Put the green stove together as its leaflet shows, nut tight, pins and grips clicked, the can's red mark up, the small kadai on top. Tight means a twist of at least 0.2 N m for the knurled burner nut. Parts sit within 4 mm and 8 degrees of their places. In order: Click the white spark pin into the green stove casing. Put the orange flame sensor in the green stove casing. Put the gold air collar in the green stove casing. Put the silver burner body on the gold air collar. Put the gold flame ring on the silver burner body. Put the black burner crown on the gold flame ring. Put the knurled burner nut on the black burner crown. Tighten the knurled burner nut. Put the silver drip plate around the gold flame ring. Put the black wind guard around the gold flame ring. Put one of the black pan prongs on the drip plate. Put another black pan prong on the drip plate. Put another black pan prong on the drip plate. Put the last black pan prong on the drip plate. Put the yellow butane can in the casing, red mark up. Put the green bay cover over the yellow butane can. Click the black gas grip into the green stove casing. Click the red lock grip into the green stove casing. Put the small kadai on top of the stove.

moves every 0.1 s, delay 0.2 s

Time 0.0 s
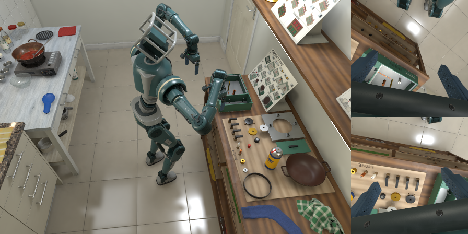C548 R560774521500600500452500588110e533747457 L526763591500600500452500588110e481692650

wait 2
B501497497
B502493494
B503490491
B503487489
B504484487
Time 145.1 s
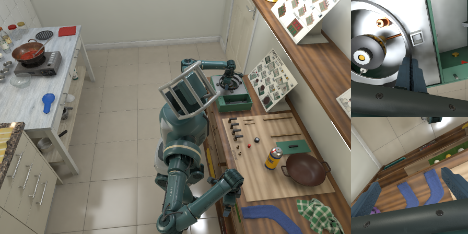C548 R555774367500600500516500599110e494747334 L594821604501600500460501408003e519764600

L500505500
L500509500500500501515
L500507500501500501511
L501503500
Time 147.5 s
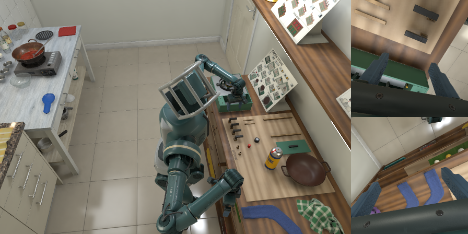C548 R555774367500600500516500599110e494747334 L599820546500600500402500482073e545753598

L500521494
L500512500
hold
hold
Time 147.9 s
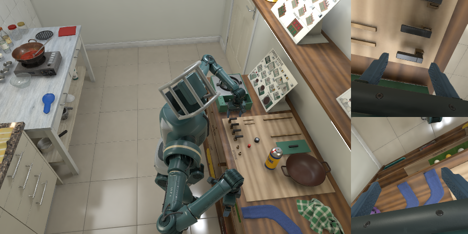C548 R555774367500600500516500599110e494747334 L599829542500600500401500490073e552753596

hold
L500507500
L500514501500500500490
L500517501
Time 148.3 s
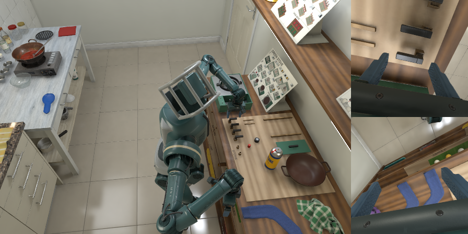C548 R555774367500600500516500599110e494747334 L599830542501600500401501490073e552753596

L500515501
L500509500
hold
hold
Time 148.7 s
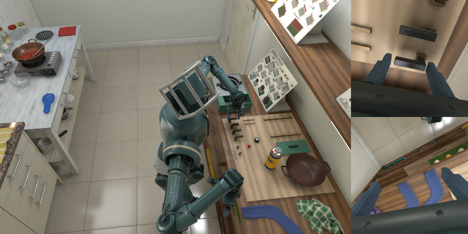C548 R555774367500600500516500599110e494747334 L599836542500600500401500490063e553754595

L500500500500500500481
hold
hold
hold
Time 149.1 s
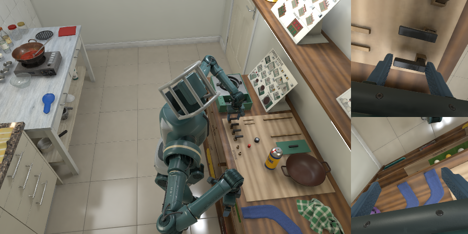C548 R555774367500600500516500599110e494747334 L599836542500600500401500490053e554754595

L500500500500500500490
L500500500500500500490
L500499500
L500493500
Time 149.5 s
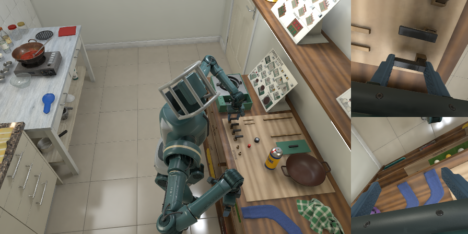C548 R555774367500600500516500599110e494747334 L599836542500600500401500490052e554754595

L500485500
L500482500
L500484501
L500490501
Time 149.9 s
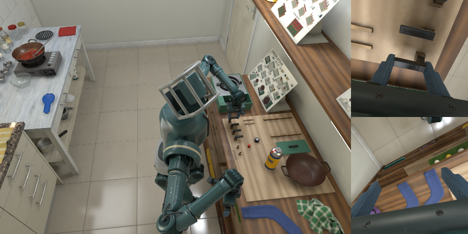C548 R555774367500600500516500599110e494747334 L599831542500600500401500490052e552754596

L500496500
hold
hold
L500492502
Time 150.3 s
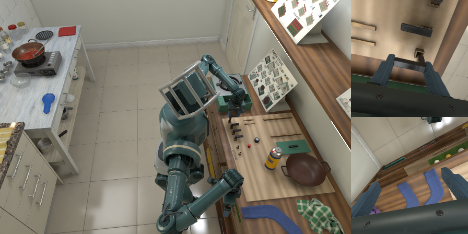C548 R555774367500600500516500599110e494747334 L599829542500600500401500490052e551753596

L500482505500498500500
L500475515500489500500
L501472526500478500500
L501468536500472499500
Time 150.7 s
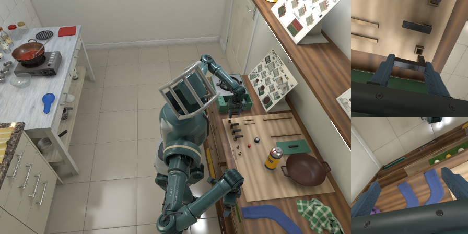C548 R555774367500600500516500599110e494747334 L599823545501600500401501484052e547754597

L502466541500469499500
L503469543501468500500
L504475543501468500500e482509501
L503483543501469500500
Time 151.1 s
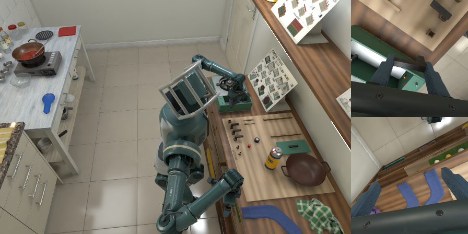C548 R555774367500600500516500599110e494747334 L600809561502600500417501444052e535756600

L503489543501469500500
L502493544501469500500
L502495544501468500500
L502497544502468500500
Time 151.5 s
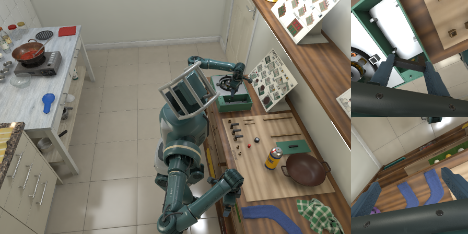C548 R555774367501600500516500599110e494748334 L602804579501600501450502413052e530758600

L503497543502469500500
L502498542501469500500e500504499
L501501539501471500500
L501512526501482500500
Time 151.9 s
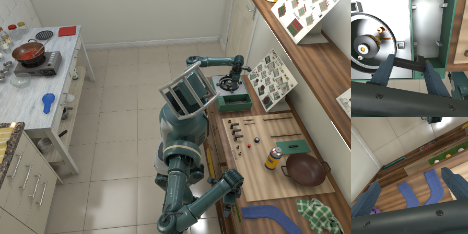C548 R555774367500600500516500599110e494747334 L603803597500600503494503400052e529759600

L501521513501492500500
L501522503
L501517500
L501510499
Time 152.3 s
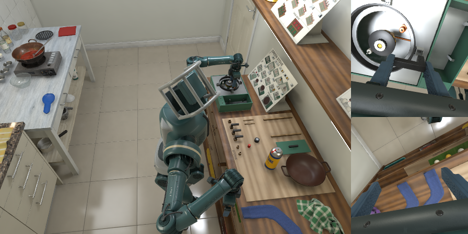C548 R555774367500600500516500599110e494747334 L603809605499600504512504401052e529759600

hold
hold
L500499500
hold
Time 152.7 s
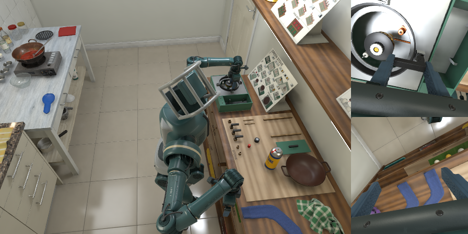C548 R555774367500600500516500599110e494747334 L603812604499600504512504401052e529759600

hold
L500503500
L500507500
L500509500
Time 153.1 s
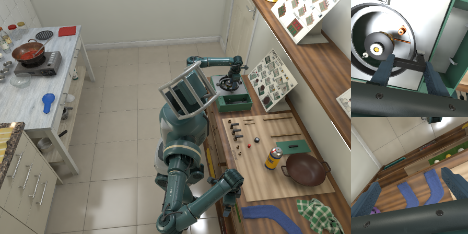C548 R555774367500600500516500599110e494747334 L603812604499600504512504401052e529759600

L500507500
L500505500501500499500
hold
L500500500
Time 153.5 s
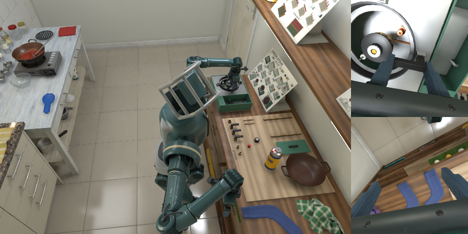C548 R555774367500600500516500599110e494747334 L603815604500600504511504401052e528759600

hold
hold
hold
L500505500
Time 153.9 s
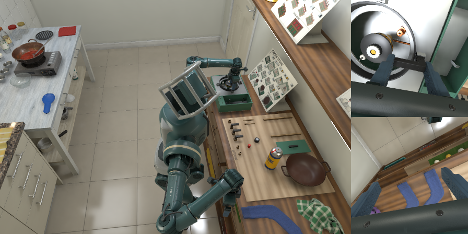C548 R555774367500600500516500599110e494747334 L603815604500600504512504401052e528759600

L501510500500500500514
L501508500500500500512
hold
hold
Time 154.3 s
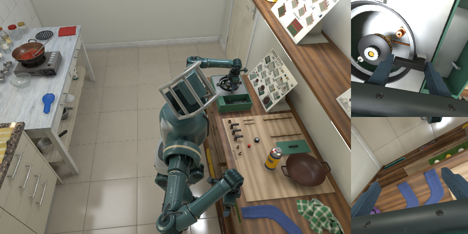C548 R555774367500600500516500599110e494747334 L604818604500600504512504401064e529759600

hold
hold
L500493500500500500510
L500484499500499500500
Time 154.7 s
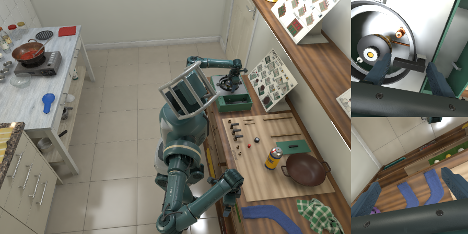C548 R555774367500600500516500599110e494747334 L604818604500600504512504401064e528759600

L500476493500495500500
L499473484499490500500
L499478469499481500500
L499486455499473500500
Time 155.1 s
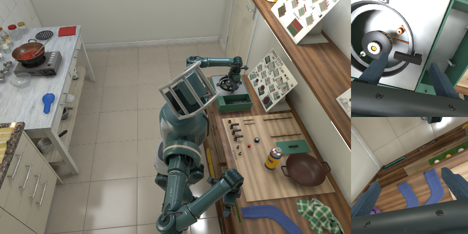C548 R555774367500600500516500599110e494747334 L603809601500600504519504402074e528759600

L499495449499470500500e509500499
L498502448499469500500
L499508448499468500500
L499513449499468500500
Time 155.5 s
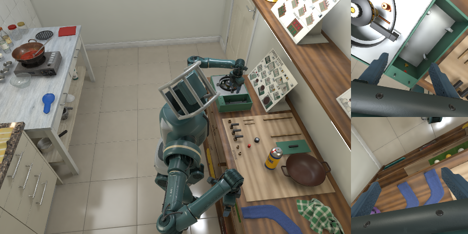C548 R555774367500600500516500599110e494747334 L603806582499600503556503417074e531758600

L499515449499468500500
L498517449499469500500
L497518448499469499500
L497519447499469499500
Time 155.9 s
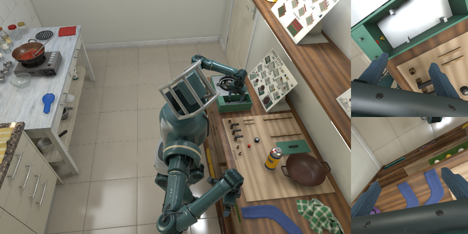C548 R555774367500600500516500599110e494747334 L602812560498600502587502450074e539755599

L497518447499470499500
L497518448499471499500e539489485
L498521456499475499500
L500523466500479499500
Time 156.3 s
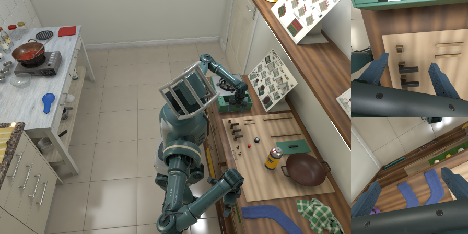C548 R555774367500600500516500599110e494747334 L600820538499600501600501491074e554751595

L500523481499488500500
L501519494
L501511501500499500500
hold
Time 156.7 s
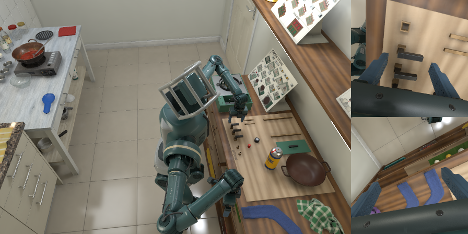C548 R555774367500600500516500599110e494747334 L600829529500600500600500510074e563751590

hold
hold
L500500500
hold
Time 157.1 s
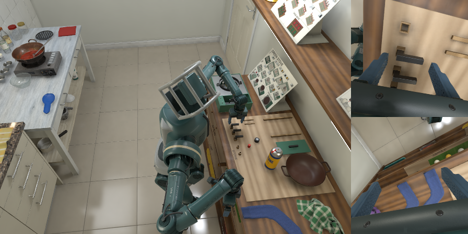C548 R555774367500600500516500599110e494747334 L600830529500600501599500510074e564751590

L500504500
L500510500
L500515500500499500489
L500515500
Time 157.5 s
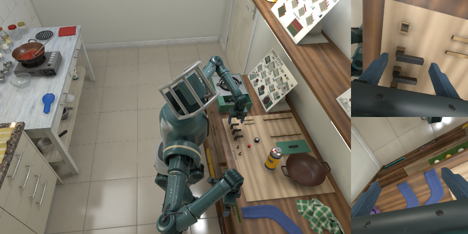C548 R555774367500600500516500599110e494747334 L600832529500600501599500510074e564752590

L500511501
L500506501
hold
hold
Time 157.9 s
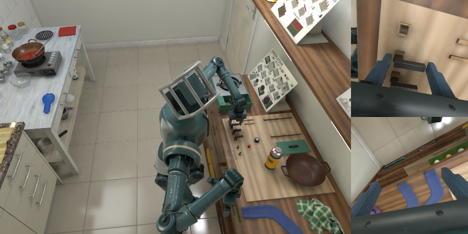C548 R555774367500600500516500599110e494747334 L600836529500600501599500511063e565753589

L501499500500500500481
hold
L500500500
hold
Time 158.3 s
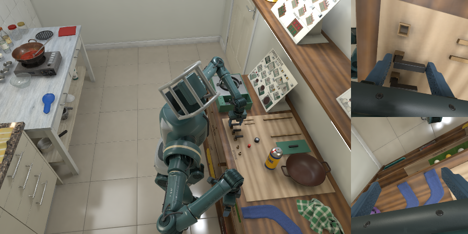C548 R555774367500600500516500599110e494747334 L600836529500600501599500511053e565753589

hold
hold
hold
hold
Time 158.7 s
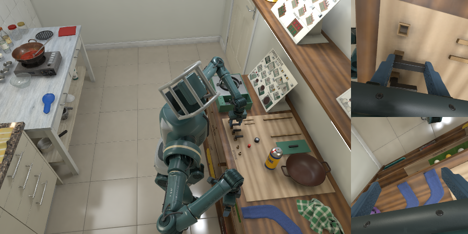C548 R555774367500600500516500599110e494747334 L600836529500600501599500511052e565753589

L500496500
L500490500
L500484500
L500482500
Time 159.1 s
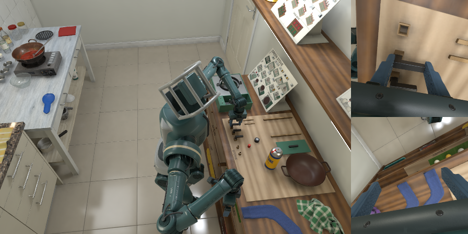C548 R555774367500600500516500599110e494747334 L600834529500600501599500511052e565752590

L500485499
L500492500
hold
hold
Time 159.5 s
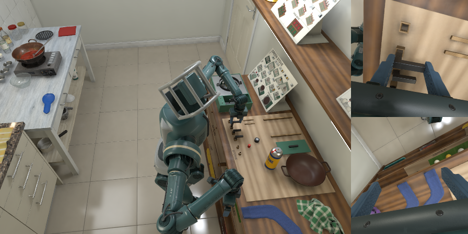C548 R555774367500600500516500599110e494747334 L600829529500600501599500511052e563751590

hold
L501492501
L501483506500501500500
L501476519500508500500
